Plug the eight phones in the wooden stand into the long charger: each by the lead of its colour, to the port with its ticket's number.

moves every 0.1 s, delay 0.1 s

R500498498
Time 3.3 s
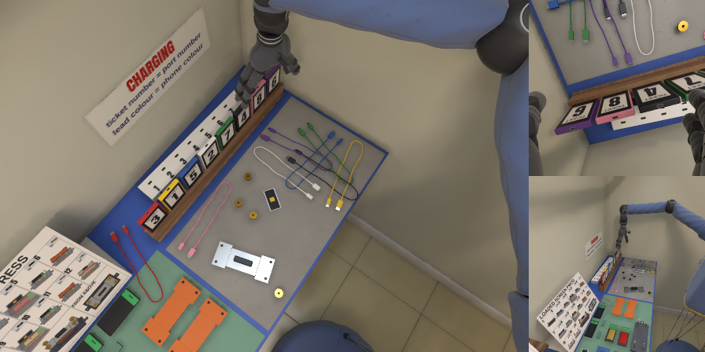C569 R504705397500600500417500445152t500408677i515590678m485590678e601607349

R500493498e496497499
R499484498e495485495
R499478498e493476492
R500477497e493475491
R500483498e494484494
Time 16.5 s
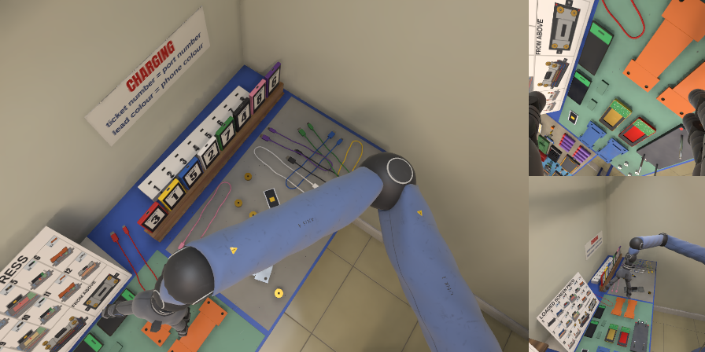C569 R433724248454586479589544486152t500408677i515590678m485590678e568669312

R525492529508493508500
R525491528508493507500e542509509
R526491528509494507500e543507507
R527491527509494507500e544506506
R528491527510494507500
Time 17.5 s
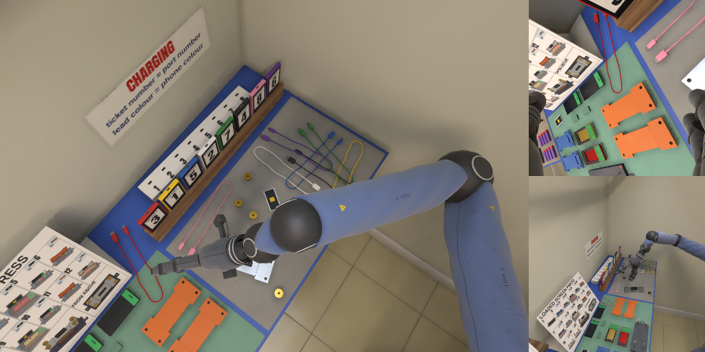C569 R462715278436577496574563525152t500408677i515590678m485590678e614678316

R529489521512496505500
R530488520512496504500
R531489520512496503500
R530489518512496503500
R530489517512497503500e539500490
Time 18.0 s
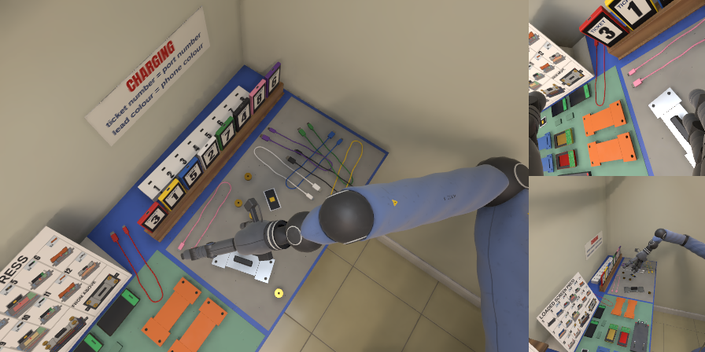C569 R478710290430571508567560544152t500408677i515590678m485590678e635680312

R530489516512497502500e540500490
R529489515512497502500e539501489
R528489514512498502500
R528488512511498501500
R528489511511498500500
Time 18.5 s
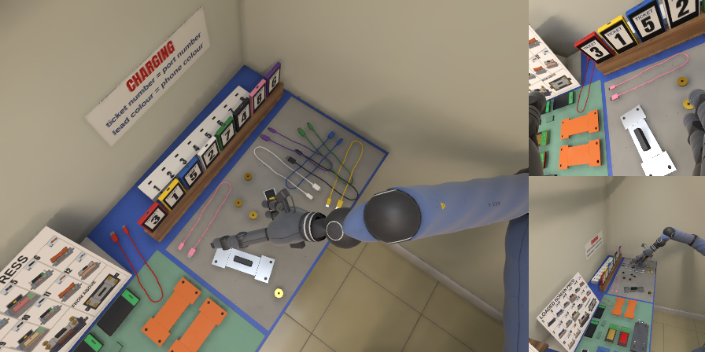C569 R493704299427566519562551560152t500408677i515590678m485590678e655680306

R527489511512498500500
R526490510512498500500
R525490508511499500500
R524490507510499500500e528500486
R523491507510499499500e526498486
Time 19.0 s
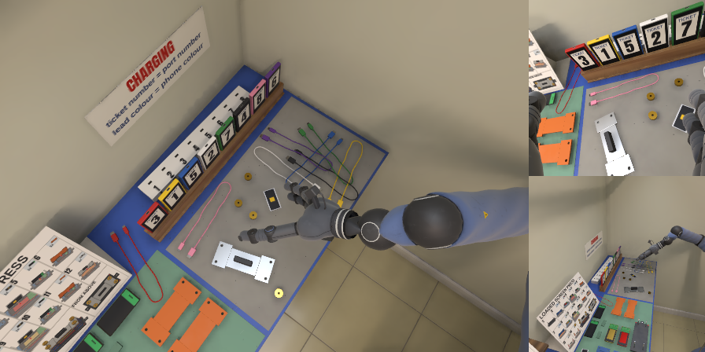C569 R508699305427561530560537571152t500408677i515590678m485590678e670680299

R522491506510499499500e525500486
R520491505509499499500e523502487
R520492504509499499500e522501486
R519491503509499499500
R518491503508499499500
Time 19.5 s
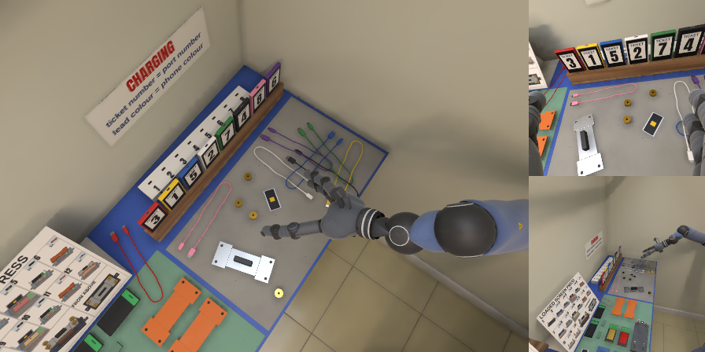C569 R519694308427556539559522578152t500408677i515590678m485590678e683678292

R517493502508500498500
R515493502507500498500
R513493501507500498500
R512494501506499499500
R512495500505499499500e513501490
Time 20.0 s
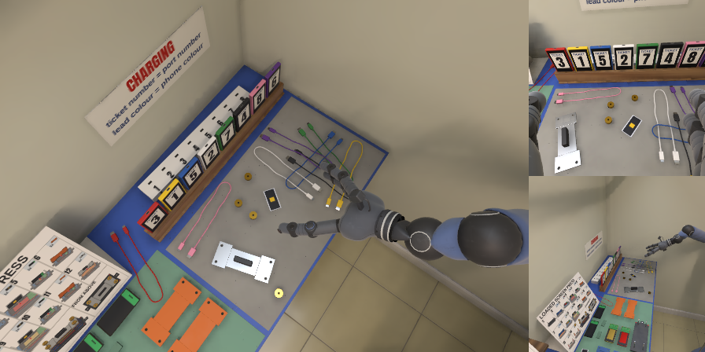C569 R528691310428553546559510580152t500408677i515590678m485590678e691679286

R511495500505500499500e511499490
R509494500505500499500
R507494500504500499500
R506497499503500499500
R505496499503500499500
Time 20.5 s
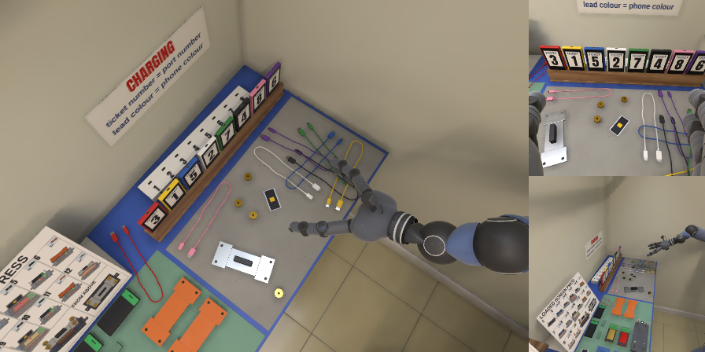C569 R533689310429551549559503581152t500408677i515590678m485590678e695677282

R504497499502500499500
R502498499502500499500
R501498499
hold
hold
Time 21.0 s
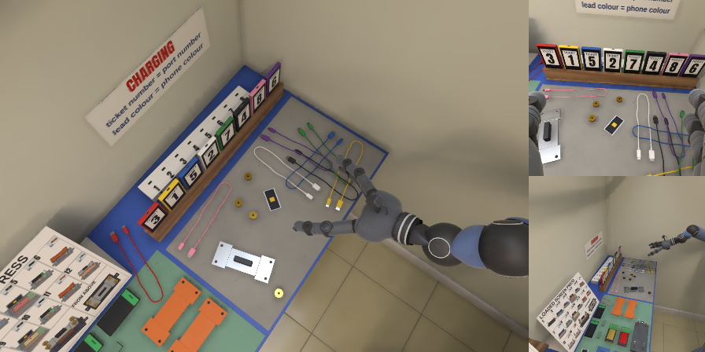C569 R535689311430550551559500581152t500408677i515590678m485590678e697677281

hold
hold
R498499498
R497499498
R496500498
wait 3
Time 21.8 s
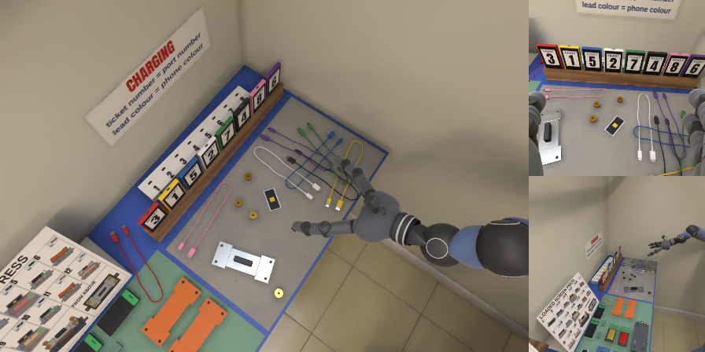C569 R534689311430550551559500581152t500408677i515590678m485590678e696677282

R492498505499500499500t500507500i500493500m500493500e488506509
R483499513497500497500t500512500i500488500m500488500e477500519
R470500525496500494500t500511500i500489500m500489500e461483530
R460499534494500491500t500509499i500490499m500490499e450470536
R454499538493500490500t500507500i500489500m500489500e440467537
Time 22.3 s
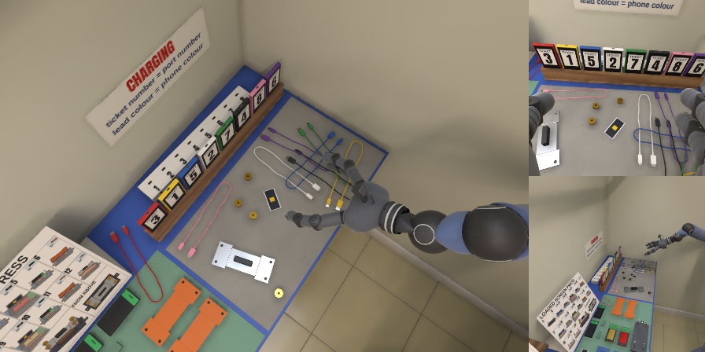C569 R525690319433557548558500581135t500420677i515578679m485578679e681671293

R453498539494501490500t500506500i500489500m500489500e436468534
R453501540494501490500t500506500i500488500m500488500e435475530
R453499542494501489500t500507500i500489500m500489500e432477527
R452499542494501489500t500507500i500489500m500489500e428481524
R451499541494501490500t500508500i500488500m500488500e423486521
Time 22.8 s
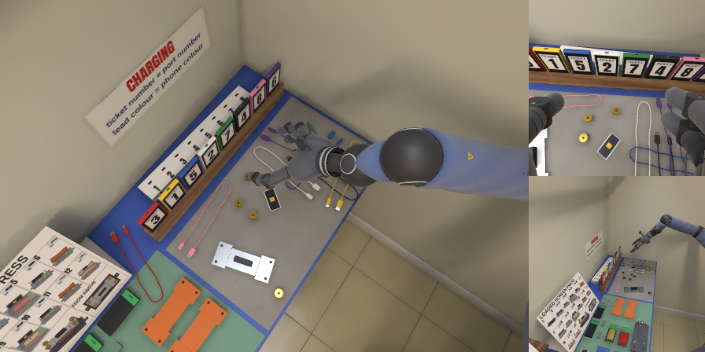C569 R500690341446575538558501581107t500431677i515560678m485560678e645656309

R453499540494501490500t500509500i500488500m500488500e422492517
R457499538495501491500t500509499i500488495m500488495
R468500528497501493500t500509499i500488489m500488489e442492506
R479499518498501495500t500509500i500487483m500487483e461490502
R492497508t500510500i500489487m500489487e482492500
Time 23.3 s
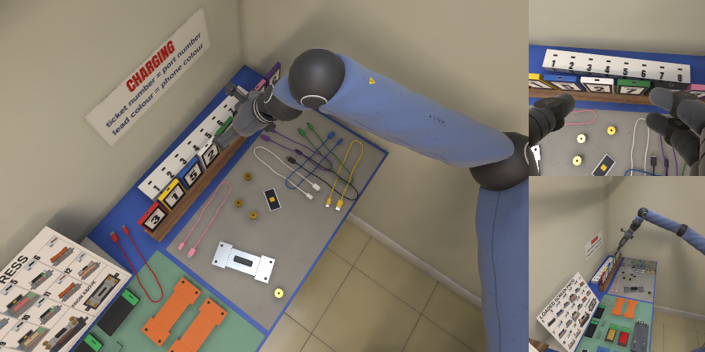C569 R479692360459586529558501581073t500444676i515540670m485540670e612652315

Rt500512492i500490493m500490493
Rt500512487i500490498m500490498
Rt500512484i500494499m500494499
Rt500511489i500494499m500494499
Rt500509495i500497500m500497500
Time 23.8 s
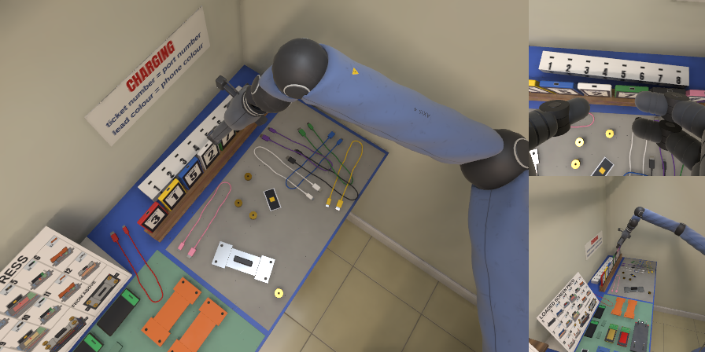C569 R477691362460587529559500581040t500464662i515526660m485526660e611651314

R502497499t500507499
R503497500t500505500
Rt500505500
Rt500504499i500499499m500499499
Rt500501500i500499500m500499500
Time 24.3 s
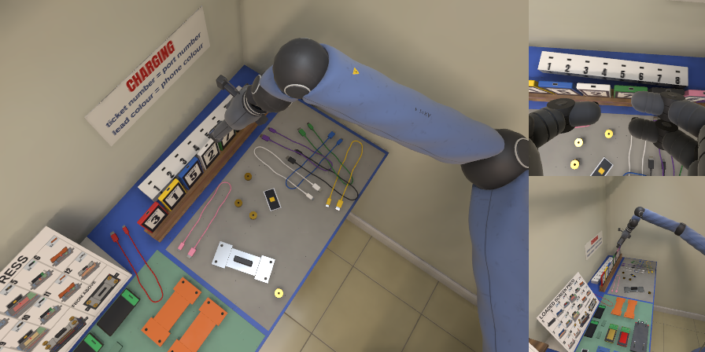C569 R478691362460587529559500581027t500474659i515523660m485523660e612651314

hold
Rt500501500i500499500m500493503
Rt500501499m500508504
Rm500514505
Rm500514505
Rm500511504
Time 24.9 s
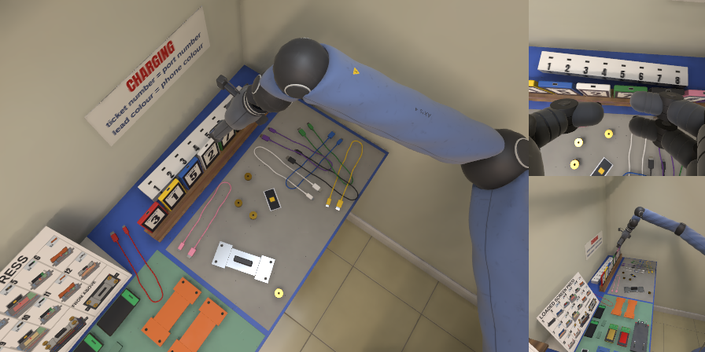C569 R478691362460587529559500581028t500476658i515522660m485531665e612651314

Rm500508503
Rm500507503
Rm500506503
Rm500505503
Rm500505503
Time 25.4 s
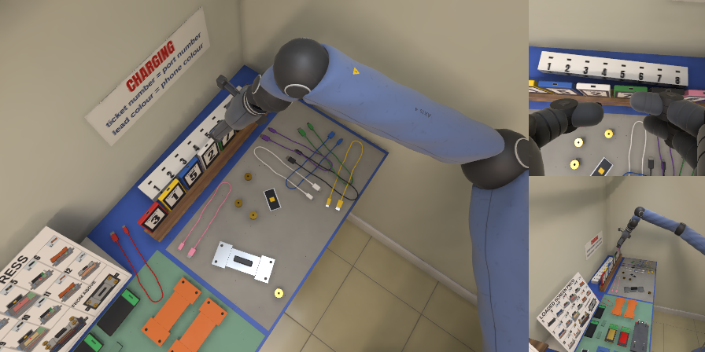C569 R478691362460587529559500581034t500475657i515522660m485542670e612651314

Rm500505503
Rm500505503
Rm500505502
R500499500m500505502
R495501504498500498500m500505502e486495500
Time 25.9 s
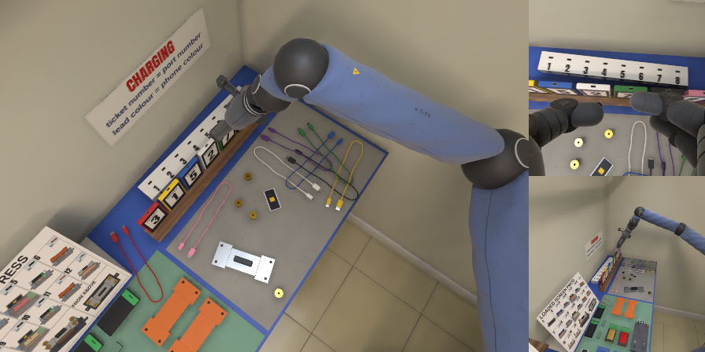C569 R478691362460587529559500581038t500475657i515522660m485550675e612651314

R490504507496500496500m500505502e476489499
R488505507495500496500m500505502e475488498
R491504505496500498500m500505502e481490498
R494501504497500499500m500504501e484494499
R495500504498499499500e485495499
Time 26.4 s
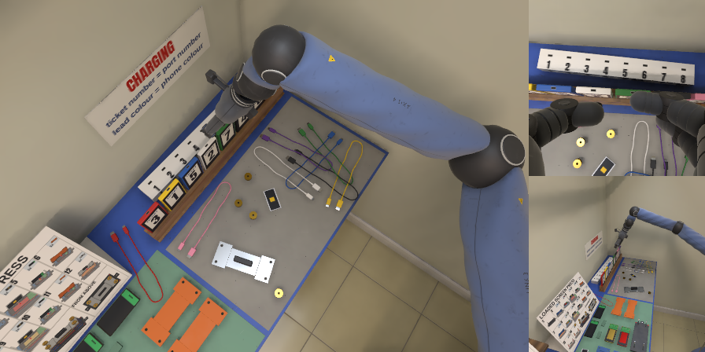C569 R473694366464591523559503581042t500476658i515522660m485559678e602645314

R495502504498499498500e483494498
R494503504498500498500e482495498
R494502503498500498500e482495498
R494501504498500498500e483495497
R495502503497500499500e480495498
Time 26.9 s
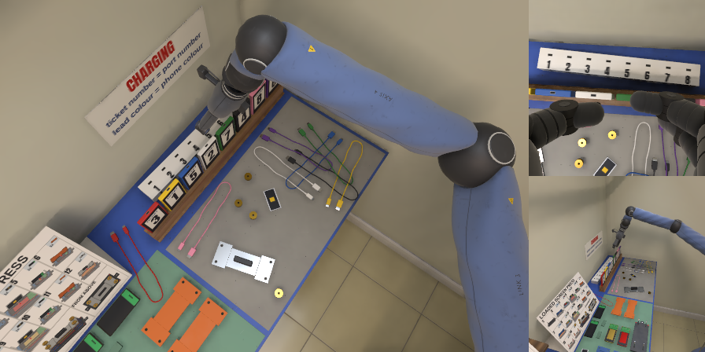C569 R469696368468593518558504581043t500476658i515522660m485560678e594640312

R495501504497500499500e481496497
R495501504498500498500e480495496
R495502503498500498500e479496496
R495502503498500498500e478496496
R495502504497499499500e478497496
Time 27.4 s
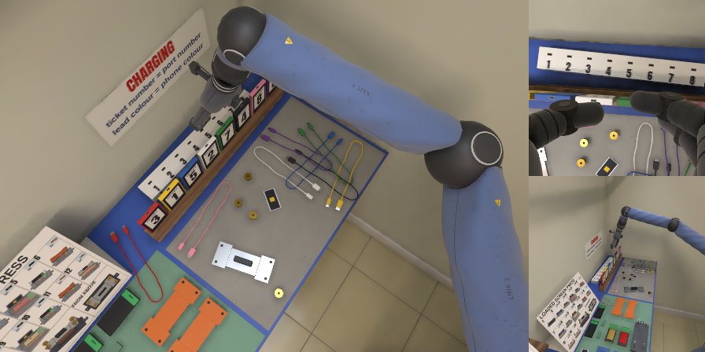C569 R466698370471595513558507581043t500476658i515522660m485560678e585636310

R495502504497499499500
R495503503498500498500
R496503502498500498500
R496503503498500499500
R496502503498500499500
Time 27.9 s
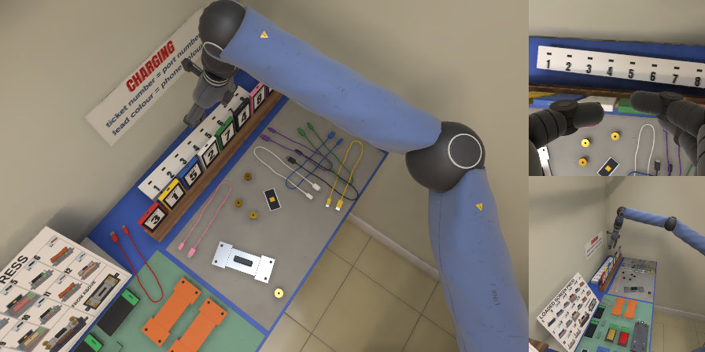C569 R462701373475596508558509581043t500476658i515522660m485560678e575633308

R496503503498500498500
R496503502498500498500e471489489
R496502502498500499500e471489489
R496502503498500499500e469492488
R496503503498500498500e466495486
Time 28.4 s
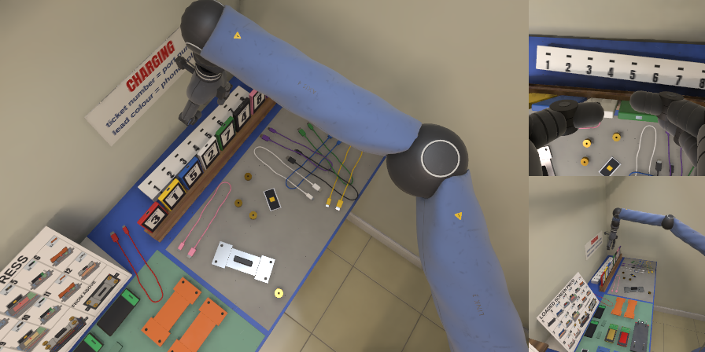C569 R459703375478597503558510581043t500476658i515522660m485560678e563626302

R496503502497499498500e464498485
R496503502e463499486
R496503502498500499500e463504486
R497506502498500498500e460507484
R497513501497500497500e459509483
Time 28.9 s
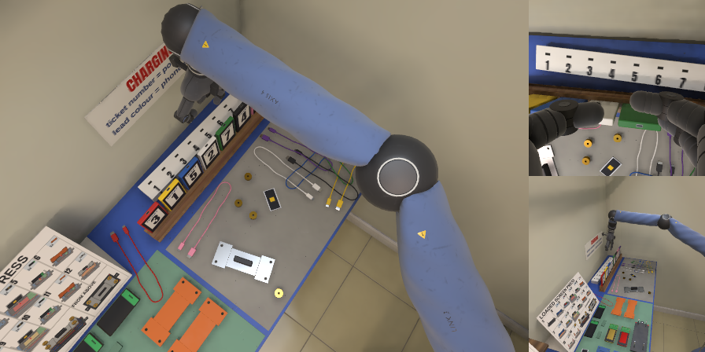C569 R456706378481598498558513581043t500476658i515522660m485560678e546625295

R498519501497500497500
R498520501497500497500
R499520501497500497500e467524489
R499526499497499496500e475522492
R503540498497499496500e486522498
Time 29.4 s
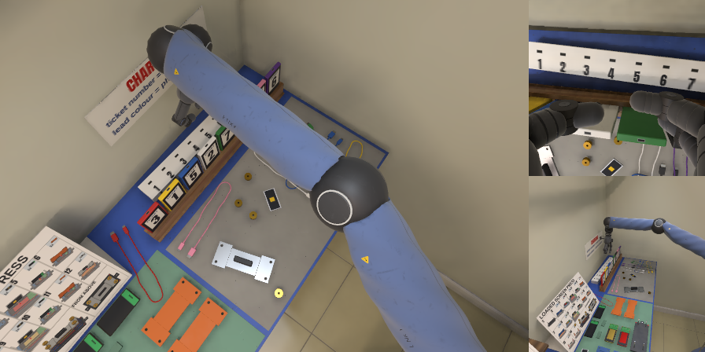C569 R454717379488599492559514580043t500476658i515522660m485560678e531631289

R504550496497500496500e494521503
R505552497498500498500e500519506
R503547497499500499500e503519508
R503543497
R503537497
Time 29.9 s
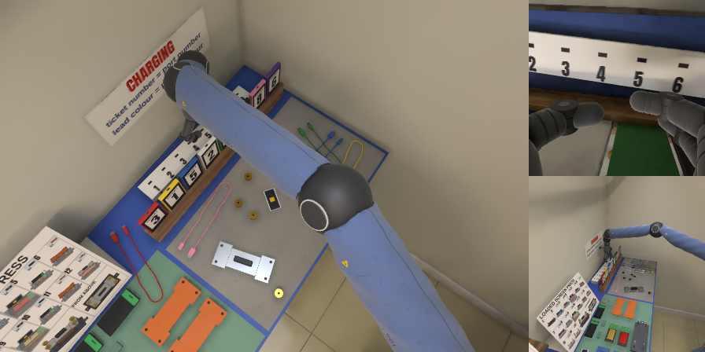C569 R454743378496599486559513580043t500476658i515522660m485560678e530638291

R502530497
R502521498
R502513498500500501500
R502507498
hold
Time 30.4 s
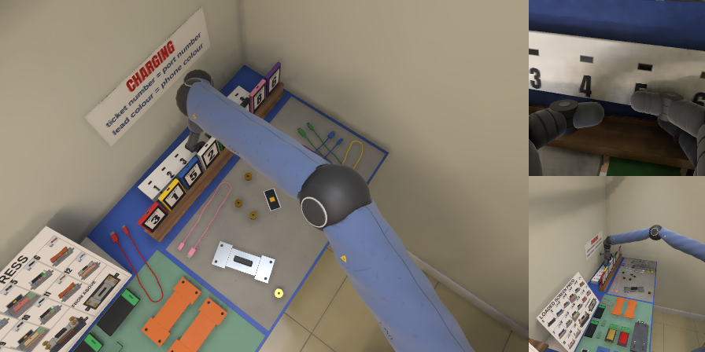C569 R455757378495599486559514580043t500476658i515522660m485560678e531643293

hold
R499499499501500501500
R497498500501500502500
R495498502502500504500
R493497505504501506500
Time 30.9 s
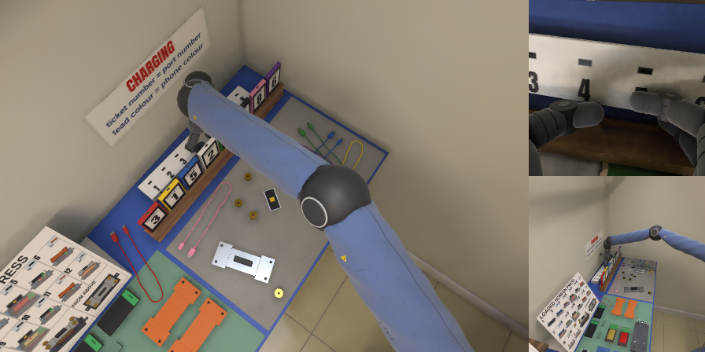C569 R454757379493599488559514580043t500475657i515521659m485560678e533643294

R491497506504501506500m500501500
R490497506504500506500m500501500
R492497505503499505500
R495497502502499504500
R497497497m500498501
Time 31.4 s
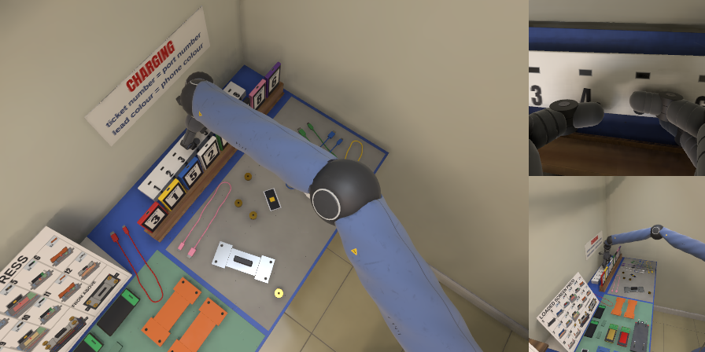C569 R449757382485599494559514580044t500476658i515522660m485562678e537643296

R497497490m500497501
R494497481500499500500m500494501
R489496474500499499500m500493500
R484497468m500496500
R481498467m500501499
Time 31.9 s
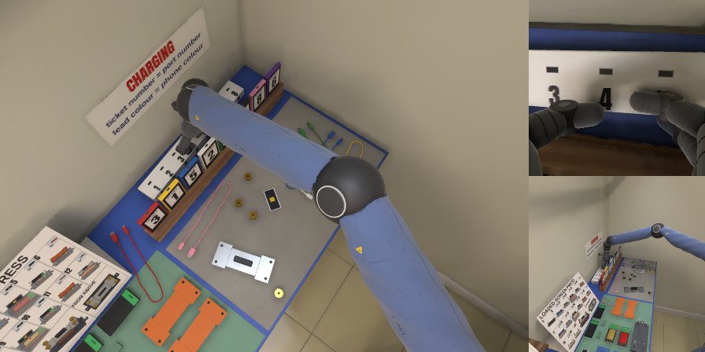C569 R444757374485599494558514580041t500476658i515522660m485557679e536638294

R482498473500500501500m500503500
R484497481m500504500e490508496
R488497491501500502500e493512499
R492498499502500503500m500501500e495510500
R494497502502500503500m500497500e496509500
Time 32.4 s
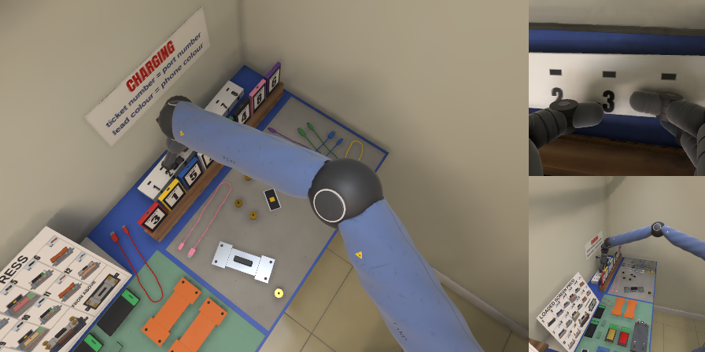C569 R436757365483599496558513580044t500475658i515522660m485563678e535637293

R495497501m500495499
Rm500492499
Rm500490499
Rm500490500
R501496500m500493502
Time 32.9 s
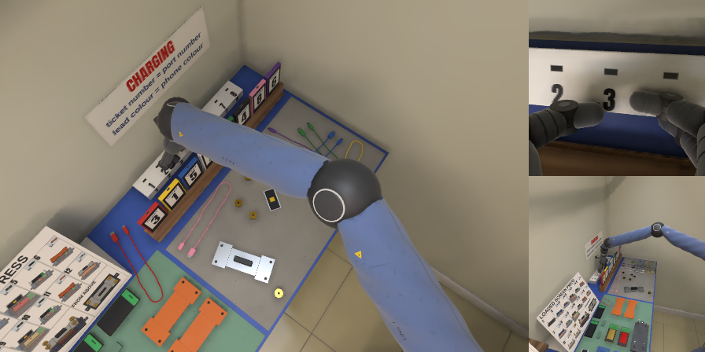C569 R434757365482598497559513580042t500476657i515522660m485558677e535637293

R501495500t500490501i500499500m500495501
R503487499501499501500t500498501m500487495
R506478500t500504501m500488495
R510466503503500501500t500504500m500487489e510492503
R514459506504500501500t500505500m500487486e513487503
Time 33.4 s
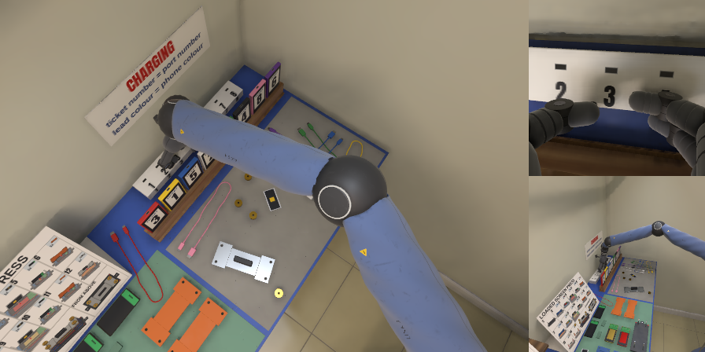C569 R435752366481598498558513580035t500474659i515521659m485544673e539633294

R516454509505500501500m500488489e512483501
R518452513506500500500m500490494
R518450515507501500500m500491498
R519453513507501500500m500494499e509470491
R520456511507501501500m500494500e508463487
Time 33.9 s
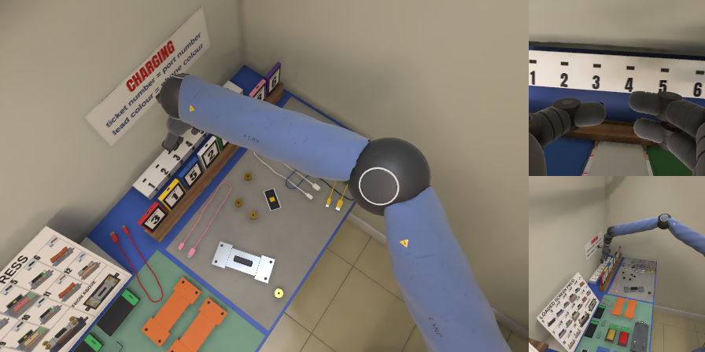C569 R443728373479597509559505581023t500478659i515521659m485526660e551617294

R520459506506500502500t500498500m500499500e512462486
R522464499505500503500t500501499i500497500m500498499e517464488
R523469495504500503500t500500499i500500501e520468489
R524469493504500504500t500503499i500498500m500497499e521467487
R526468490504500505500t500499500i500501500m500501500e525465484
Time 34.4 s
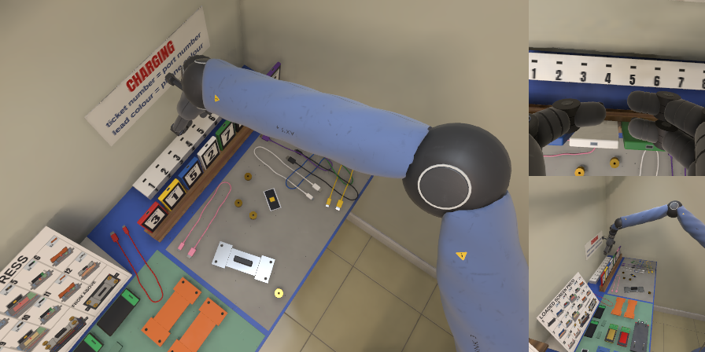C569 R454709374474595518559500581021t500478658i515520660m485523659e564594286

R529465487504500506500t500500501i500501500m500499501e535468487
R527468487504500505500t500499501m500499501e536478493
R522476491502500504500e527488498
R513486495501500502500e514496501
R505494498e503503503
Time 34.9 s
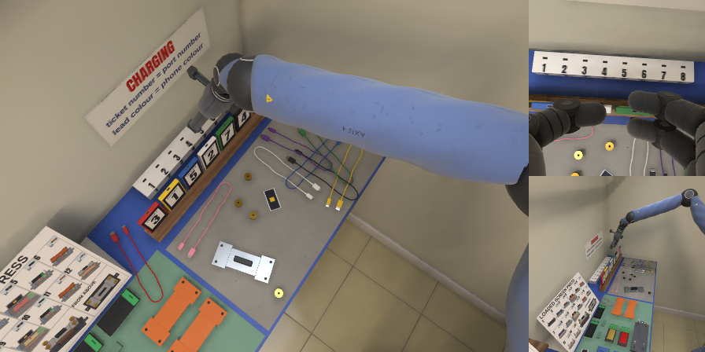C569 R466694369466591525559500581020t500478658i515520660m485521660e582580280

Re496506503
hold
hold
hold
hold
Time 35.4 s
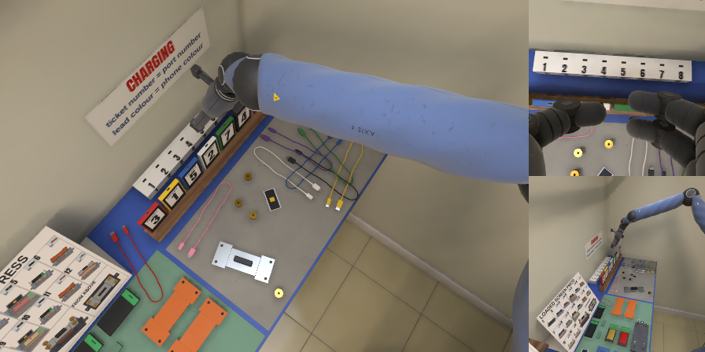C569 R467694369466591525559500581020t500478658i515520660m485521660e582580280

R501497498
R501497498
hold
hold
R511497500499500499500
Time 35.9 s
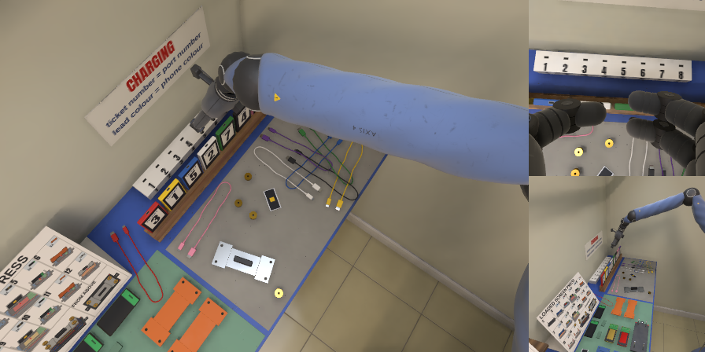C569 R467694369466591525559500581020t500478658i515520660m485521660e582579280

R522497501497501496500t500502499i500498499m500498499
R539498501495501494500t500502500i500498500m500498500
R552499500493502492500i500499500
R561500500493503492500t500503499i500498499m500498499
R562503500493504492500t500501500i500499500m500499500
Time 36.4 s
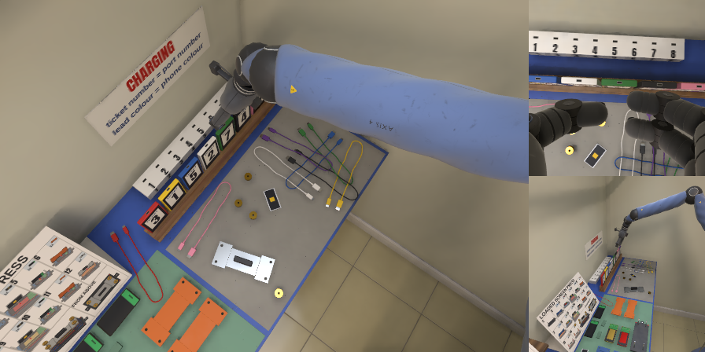C569 R485694369475595518561501579017t500480658i515519660m485519660e589575277

R562508501493505492500i500500501
R557514504493505493500t500499501
R553524510494506493500
R549533515495507494500e501521520
R546538518495507495500
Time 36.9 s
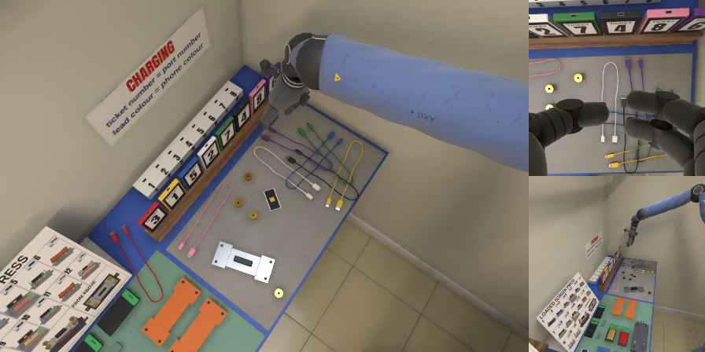C569 R515703372488599509568502573016t500480659i515519660m485519660e596577279

R546540519496507495500
R545538518497507495500
R545539516497508495500
R542541516497507496500
R536543514498506496500
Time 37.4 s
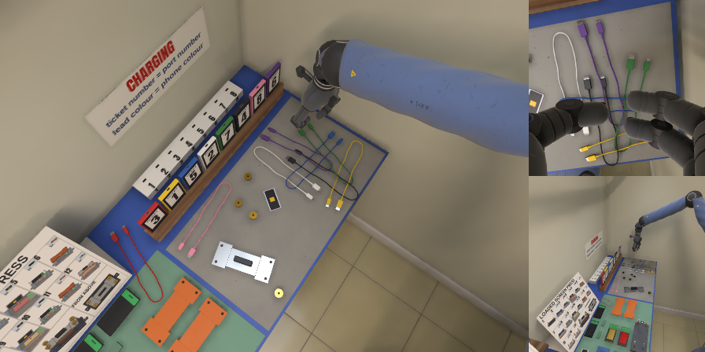C569 R540725382496600502578502563016t500480659i515519660m485518660e598588289

R525548509499504497500
R514549504500502498500e495537523
R506540501
R502525499
R501510499
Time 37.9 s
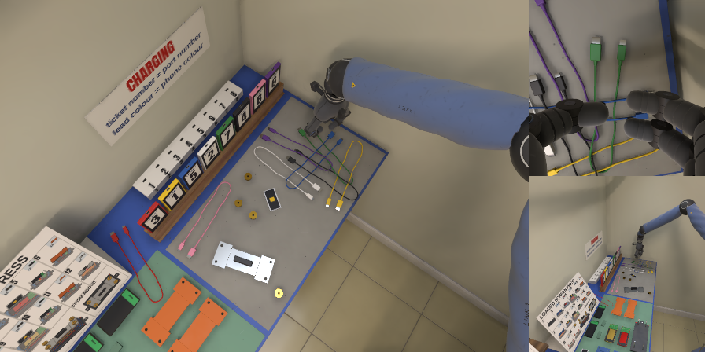C569 R549749386500600499581500559016t500480659i515519660m485518660e597601297

hold
hold
hold
hold
hold
R500500499
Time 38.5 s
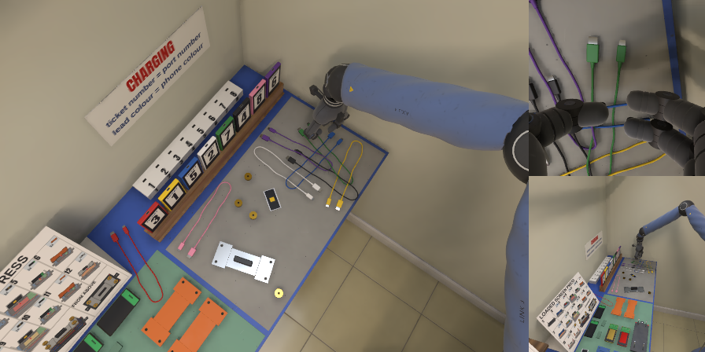C569 R549751386500600500581500559016t500480659i515519660m485518660e597602297

R500500499
R500499500
hold
hold
hold
R499504501
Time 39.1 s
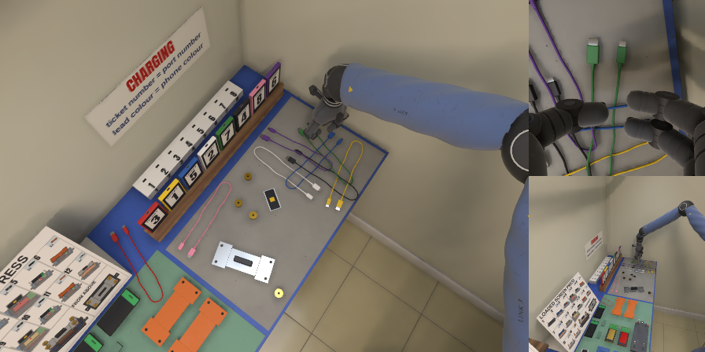C569 R549751386500600500581500559016t500480659i515519660m485518660e597602298

R497510504
R494518509
R493523512
R494525509
R497520505
